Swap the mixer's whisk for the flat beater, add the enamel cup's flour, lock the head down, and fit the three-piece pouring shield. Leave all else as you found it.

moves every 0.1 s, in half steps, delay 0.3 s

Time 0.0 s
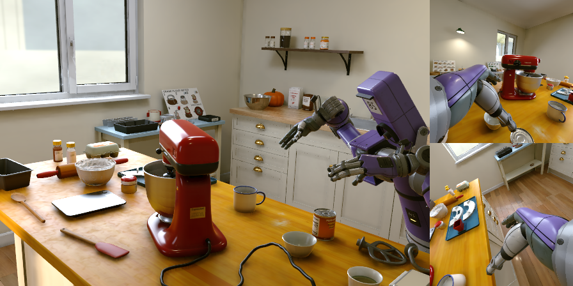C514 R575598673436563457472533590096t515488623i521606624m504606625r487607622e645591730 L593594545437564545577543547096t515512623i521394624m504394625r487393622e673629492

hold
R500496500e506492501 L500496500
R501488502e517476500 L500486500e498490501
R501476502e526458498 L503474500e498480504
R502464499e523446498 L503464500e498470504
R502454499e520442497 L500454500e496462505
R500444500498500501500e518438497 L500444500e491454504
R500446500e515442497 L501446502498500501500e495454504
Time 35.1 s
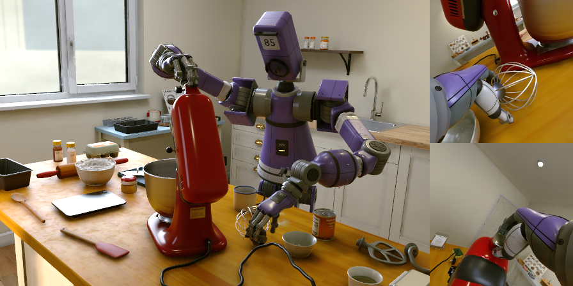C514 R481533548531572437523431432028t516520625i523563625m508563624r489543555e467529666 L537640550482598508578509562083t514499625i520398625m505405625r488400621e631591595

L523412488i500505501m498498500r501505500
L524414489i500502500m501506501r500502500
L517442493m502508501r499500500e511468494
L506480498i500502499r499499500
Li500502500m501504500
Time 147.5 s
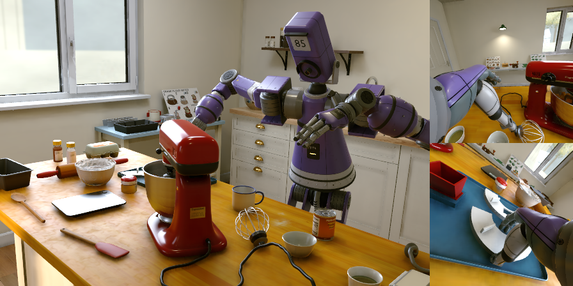C514 R458643710494600497418493444063t515507624i524585625m506585625r490540566e520548765 L562570548438578500543534584096t515512623i521395625m504394626r488393622e672570577

Rt501510500i499495500m500497500r500501498
Rt501517498i499492499m500494499r500500497
Rt501517498
R500500500t501518498i500489499m500491499r500500497
Rm500491498r500500497
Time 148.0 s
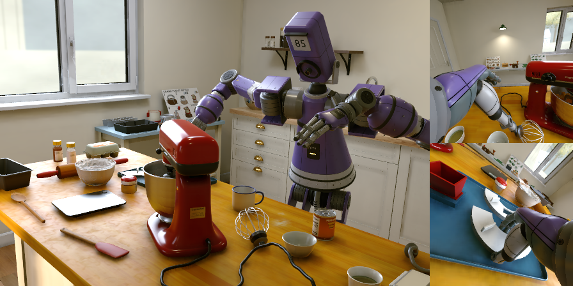C514 R458643710494600497418493444056t515511625i524582626m506582625r490541565e521548765 L562570548438578500543534584096t515512623i521395625m504394626r488393622e672570577

hold
Rr500500497
hold
hold
Ri499490499r500501498
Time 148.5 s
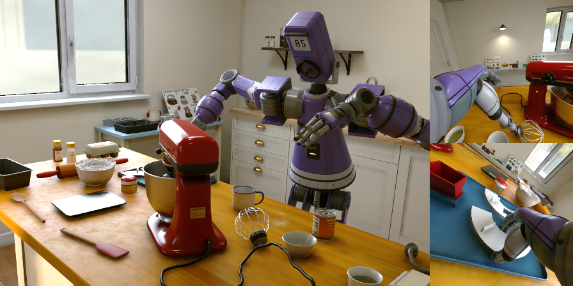C514 R458643710494600497418493444054t515512625i524581625m507581625r490540560e521548765 L562570548438578500543534584096t515512623i521395625m504394626r488393622e672570577

hold
hold
Rr500501499
hold
hold
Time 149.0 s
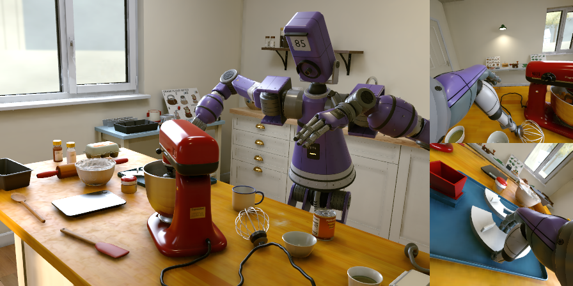C514 R458643710494600497418493444054t515512625i524581625m507581625r490541557e521548765 L562570548438578500543534584096t515512623i521395625m504394626r488393622e672570577

Rr499501499
hold
hold
R500496500
R500490500
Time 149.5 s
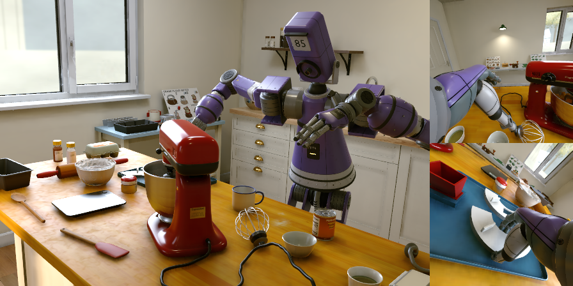C514 R458643710494600497418494444054t515512625i524581625m507581625r490543556e521548765 L562570548438578500543534584096t515512623i521395625m504394626r488393622e672570577

R500482500
R500476500
R500470500
R500466500
R500466500
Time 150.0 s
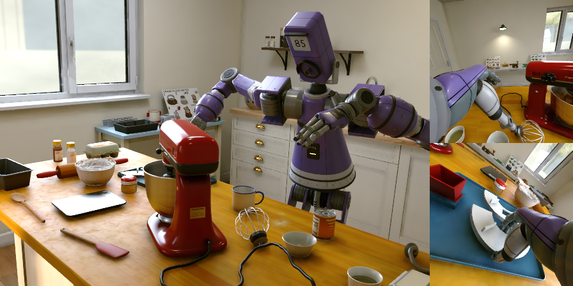C514 R458641710494600497418493444054t515512625i524581625m507581625r489543556e521546765 L562570548438578500543534584096t515512623i521395625m504394626r488393622e672570577

R500466500
R502474499
R500482500
hold
R500496500
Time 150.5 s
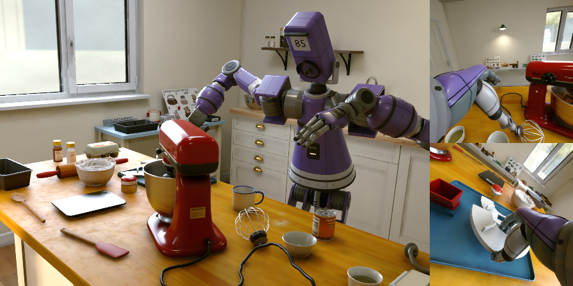C514 R458632710494600497418493444054t515512625i524581625m507581625r489543556e522537763 L562570548438578500543534584096t515512623i521395625m504394626r488393622e672570577

hold
hold
hold
hold
hold
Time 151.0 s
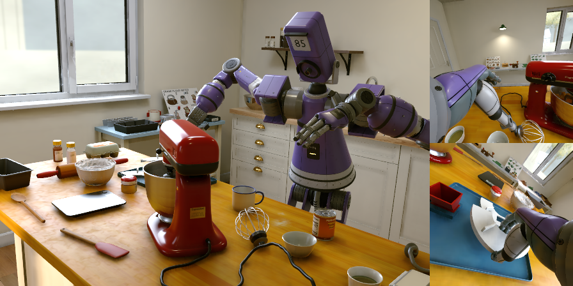C514 R458631710494600497418493444054t515512625i524581625m507581625r489543556e522535762 L562570548438578500543534584096t515512623i521395625m504394626r488393622e672570577

hold
hold
hold
hold
hold
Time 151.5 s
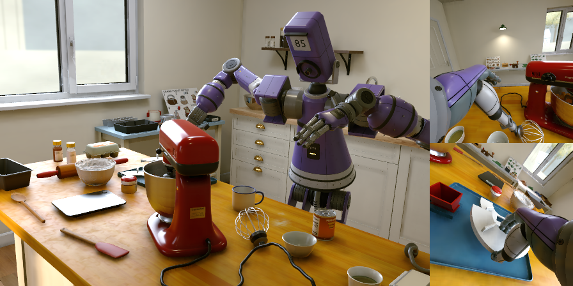C514 R458631710494600497418493444054t515512625i524581625m507581625r489543556e522535762 L562570548438578500543534584096t515512623i521395625m504394626r488393622e672570577

hold
hold
hold
hold
hold
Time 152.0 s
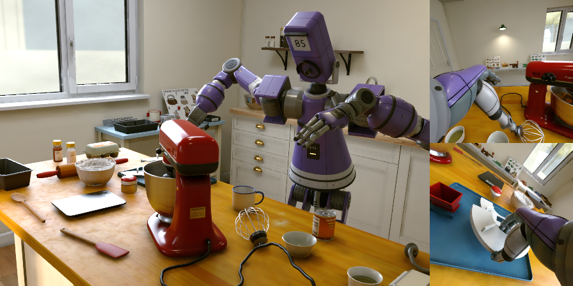C514 R458631710494600496418493444054t515512625i524581625m507581625r489543556e522535762 L562570548438578500543534584096t515512623i521395625m504394626r488393622e672570577

hold
hold
hold
hold
hold
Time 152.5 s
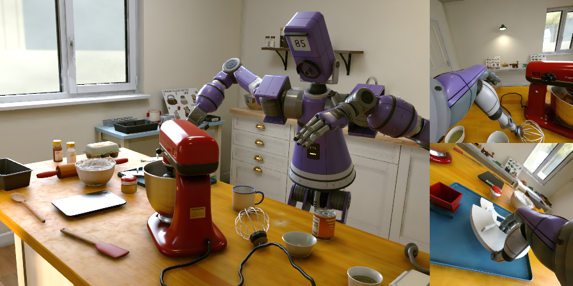C514 R458631710494600496418493444054t515512625i524581625m507581625r489543556e522535762 L562570548438578500543534584096t515512623i521395625m504394626r488393622e672570577

hold
hold
hold
hold
hold
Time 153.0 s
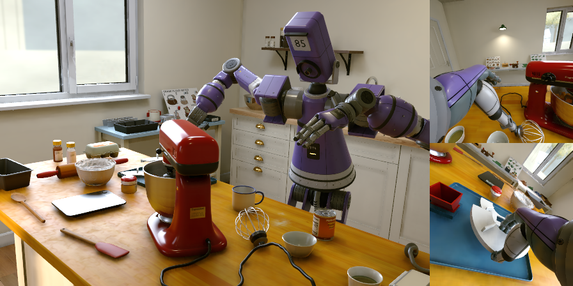C514 R458631710494600497418493444054t515512625i524581625m507581625r489543556e522535762 L562570548438578500543534584096t515512623i521395625m504394626r488393622e672570577

hold
hold
hold
hold
hold
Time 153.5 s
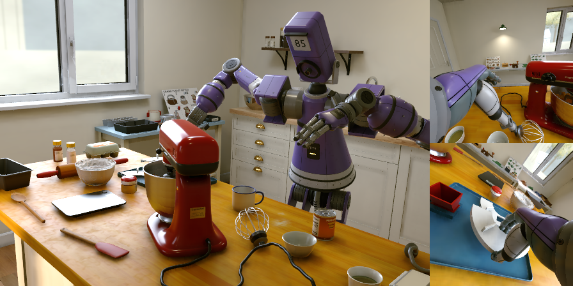C514 R458631710494600497418493444054t515512625i524581625m507581625r489543556e522535762 L562570548438578500543534584096t515512623i521395625m504394626r488393622e672570577

hold
hold
hold
hold
hold
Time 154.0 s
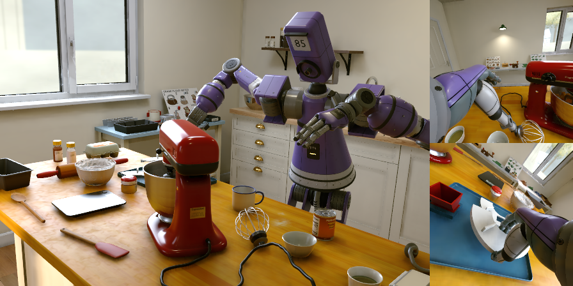C514 R458631710494600497418493444054t515512625i524581625m507581625r489543556e522535762 L562570548438578500543534584096t515512623i521395625m504394626r488393622e672570577

hold
hold
hold
hold
hold
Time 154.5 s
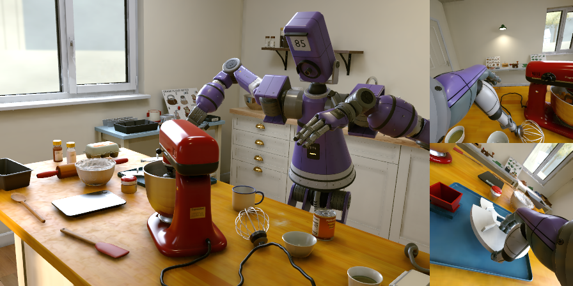C514 R458631710494600497418493444054t515512625i524581625m507581625r489543556e522535762 L562570548438578500543534584096t515512623i521395625m504394626r488393622e672570577

hold
hold
Rt502518497m498492498
hold
hold
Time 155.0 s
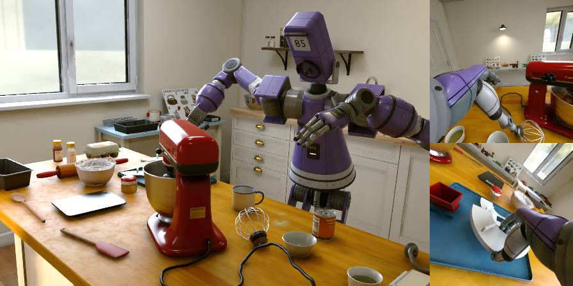C514 R458631710494600497418493444054t515512625i524581625m507581625r489543556e522535762 L562570548438578500543534584096t515512623i521395625m504394626r488393622e672570577

hold
hold
hold
hold
hold
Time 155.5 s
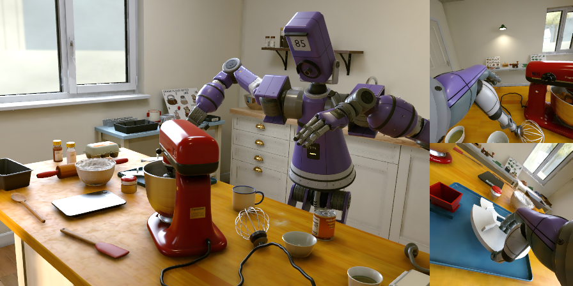C514 R458631710494600497418493444054t516512624i524581625m505581625r489543556e522535762 L562570548438578500543534584096t515512623i521395625m504394626r488393622e672570577

hold
hold
hold
hold
Rt500518498m500492499
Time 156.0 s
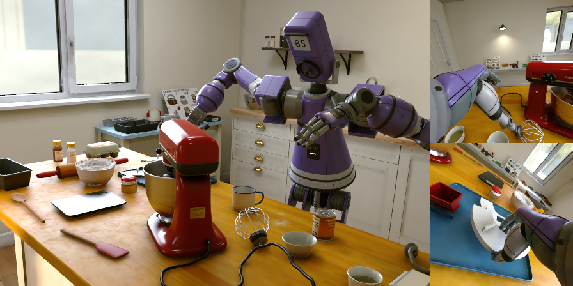C514 R458631710494600497418493444054t516512624i524581625m505581625r489543556e522535762 L562570548438578500543534584096t515512623i521395625m504394626r488393622e672570577

hold
hold
hold
hold
hold
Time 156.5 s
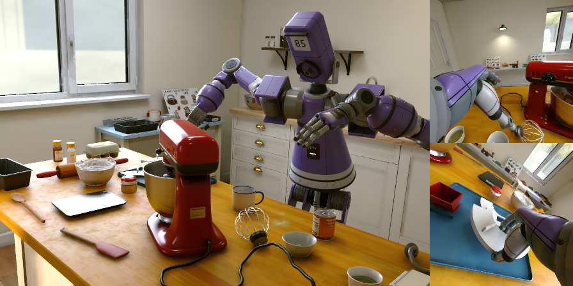C514 R458631710494600497418493444054t515512624i524581625m506581625r489543556e522535762 L562570548438578500543534584096t515512623i521395625m504394626r488393622e672570577

hold
hold
hold
hold
hold
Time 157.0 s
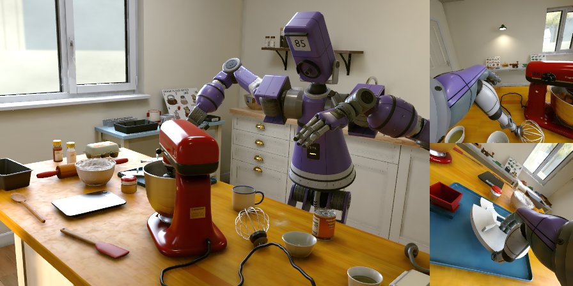C514 R458631710494600496418493444054t514512624i524581625m506581625r489543556e522535762 L562570548438578500543534584096t515512623i521395625m504394626r488393622e672570577

hold
hold
hold
hold
hold
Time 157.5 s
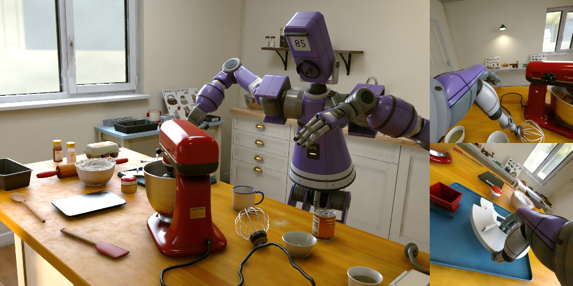C514 R458631710494600497418493444054t514512624i524581625m506581625r489543556e522535762 L562570548438578500543534584096t515512623i521395625m504394626r488393622e672570577

Re505508506
Re508516511
Re513522515
Re516526518
Re517532520
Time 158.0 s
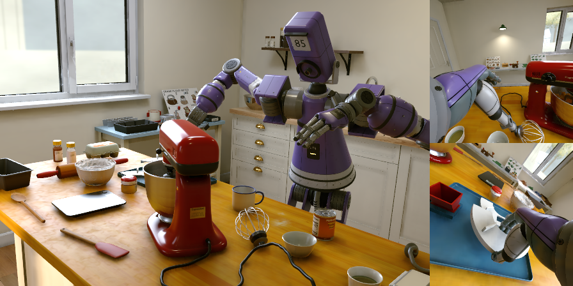C514 R458631710494600496418493444054t514512624i524581625m506581625r489543556e523535763 L562569548437578500543534584096t515512623i521395625m504394626r488393622e672570577

R498498501e522540523
Re523550525
Re523548521
hold
R502500499
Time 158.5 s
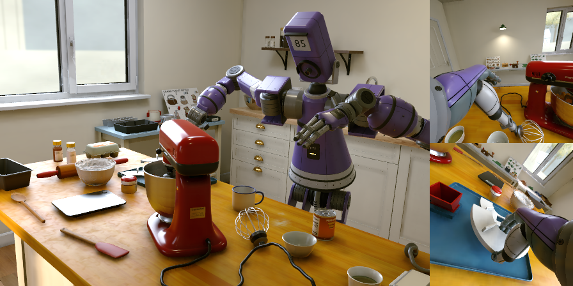C514 R458631710494600497418493444054t514512624i524581625m506581625r489543556e527543768 L562570548438578501543534584096t515512623i521395625m504394626r488393622e672570577

hold
hold
hold
hold
R499494498498498501500
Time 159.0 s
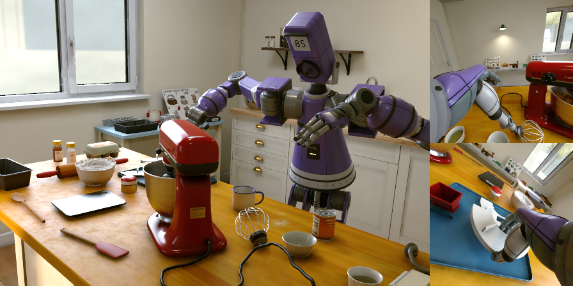C514 R458631710494600497418493444054t514512624i524581625m506581625r489543556e530549770 L562570548438578500543534584096t515512623i521395625m504394626r488393622e672570577

R498486497498496501500
R496474495500494500500
R494464489501490502500e498472494
R489452478501484502500e493474490
R485444466500478500500e488486491
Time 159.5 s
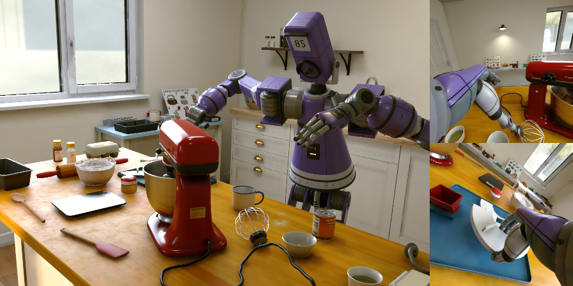C514 R458629710494600496419493442054t514512624i524581625m506581625r489543556e529548770 L562570548438578500543534584096t515512623i521395625m504394626r488393622e672570577

R480440453500472500500
R474440442500468503500
R471446434500464503500
R472452429498464501500
R475460429498464501500
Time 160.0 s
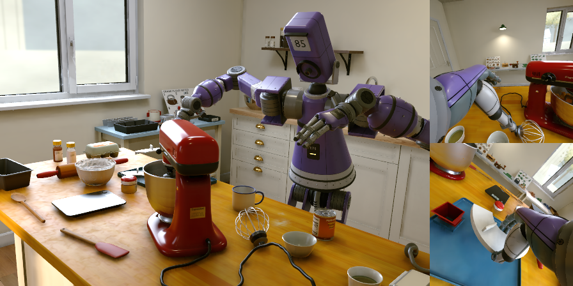C514 R454615701494600495431493428054t514512624i524581625m506581625r489543556e527543767 L562570548438578500543534584096t515512623i521395625m504394626r488393622e672570577

R475464426500466503500
R477468425500466503500
R478472427500466503500
R480476425500466503500
R484478425500466503500
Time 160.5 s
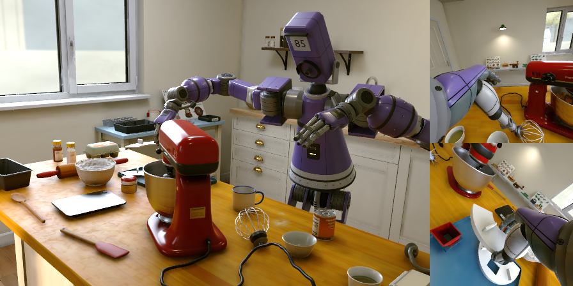C514 R448604682495600493458492410054t514512624i524581625m506581625r489543556e513551761 L562570548438578500543534584096t515512623i521395625m504394626r488393622e672570577

R486480423500466503500
R487482422501466502500
R491486420501466502500
R493488420500466503500
R496488421500466503500
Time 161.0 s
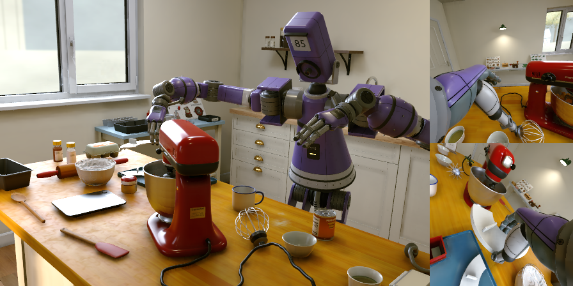C514 R443598662496600492489491401054t514512624i524581625m506581625r489543556e497557746 L562569548438578500543534584096t515512623i521395625m504394626r488393622e672570577

R499490418500464503500
R504492415500464503500
R509494414500466503500e476504403
R516496414501468502500e483498403
R521498415501470502500e490498406
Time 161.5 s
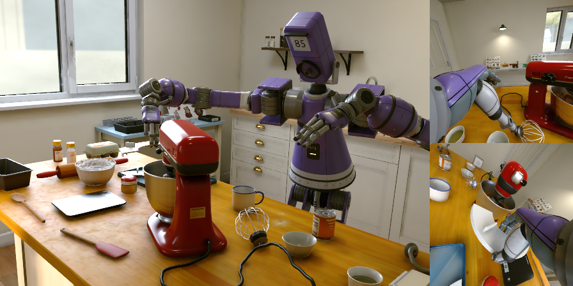C514 R443595641497600491521491403054t514512624i524581625m506581625r489543556e485563723 L562570548438578500543534584096t515512623i521395625m504394626r488393622e672570577

R525500422500480503500e494498425
R526500434498490501500t502518498m500491498
R526498448
R525502459
R518500474
